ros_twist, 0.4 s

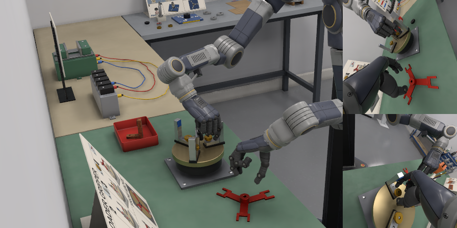R 458 109 959, 0 1 -100, -65 76 1, 13, tips 4 27 125, 26 65 126, 7 44 69, -10 41 62, -22 41 56. L 406 316 937, 26 9 -96, -58 81 -8, 46, tips 15 -16 124, 23 -77 125, 6 -77 125, -10 -41 66, -22 -39 59. Base. Camera 785 1346 1673, -15 -88 -44, -97 21 -8

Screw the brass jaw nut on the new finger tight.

right_twist: {linear: {x: 0.000, y: 0.000, z: 0.000}, angular: {x: 0.00, y: 0.00, z: 0.00}}
right_gripper: {position: 0.000}
right_thumb: {thumb_x: 0.020, thumb_y: 0.030, thumb_z: -0.003}
right_index: {index_x: -0.015, index_y: -0.029, index_z: -0.006}
right_middle: {middle_x: 0.000, middle_y: 0.000, middle_z: 0.000}
right_ring: {ring_x: 0.000, ring_y: 0.000, ring_z: 0.000}
right_little: {little_x: 0.000, little_y: 0.000, little_z: 0.000}
left_twist: {linear: {x: 0.000, y: 0.000, z: 0.000}, angular: {x: 0.00, y: 0.00, z: 0.00}}
left_gripper: {position: 0.046}
left_thumb: {thumb_x: 0.000, thumb_y: 0.000, thumb_z: 0.000}
left_index: {index_x: 0.000, index_y: 0.000, index_z: 0.000}
left_middle: {middle_x: 0.000, middle_y: 0.000, middle_z: 0.000}
left_ring: {ring_x: 0.000, ring_y: 0.000, ring_z: 0.000}
left_little: {little_x: 0.000, little_y: 0.000, little_z: 0.000}
cmd_vel: {linear: {x: 0.000, y: 0.000}, angular: {z: 0.000}}
